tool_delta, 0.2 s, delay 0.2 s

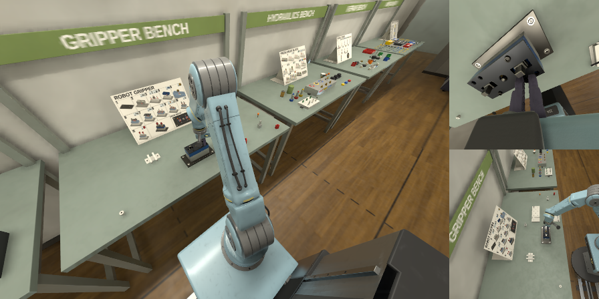R -121 568 576, -1 100 0, 97 0 26, 7. Base. Camera 665, 0 73 68, 100 0 0

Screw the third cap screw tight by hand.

R500497500500499537515 B500500500
